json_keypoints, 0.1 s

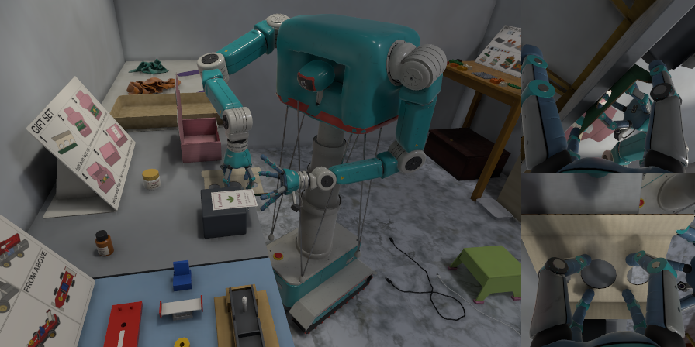R 432 6 776, -1 -1 -100, -28 96 -1, 66, tips 0 -40 123, 40 0 122, 0 39 123, -39 0 123. L 375 42 767, 88 -47 -2, 47 88 5, 126, tips 0 75 122, 96 0 108, 0 -75 122, -96 0 109. Base. Camera 929 722 1365, -54 -65 -54, -78 62 3
{"right": {"points": [432.9, 7.5, 895.5, 444.0, -35.1, 776.0, 420.3, 47.1, 775.1], "thumb": [0.0, -39.6, 122.9], "index": [40.3, 0.0, 122.3], "middle": [0.0, 39.4, 123.1], "ring": [-39.2, 0.0, 123.2]}, "left": {"points": [269.0, 98.9, 768.8, 409.3, 106.4, 770.8, 340.2, -22.1, 763.2], "thumb": [0.0, 75.2, 122.4], "index": [96.3, 0.0, 108.5], "middle": [0.0, -75.0, 122.3], "ring": [-96.2, 0.0, 108.7]}, "base": [0.0, 0.0, 0.000]}

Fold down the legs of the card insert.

{"right": {"points": [430.2, 6.4, 877.5, 443.6, -41.9, 758.5, 417.3, 49.8, 756.6], "thumb": [0.0, -40.3, 123.4], "index": [38.1, 0.0, 124.1], "middle": [0.0, 48.9, 124.1], "ring": [-44.1, 0.0, 124.2]}, "left": {"points": [270.3, 96.5, 779.7, 409.3, 100.1, 776.6, 341.5, -23.0, 780.2], "thumb": [0.0, 68.3, 124.3], "index": [95.8, 0.0, 108.7], "middle": [0.0, -72.7, 123.2], "ring": [-95.3, 0.0, 109.1]}}
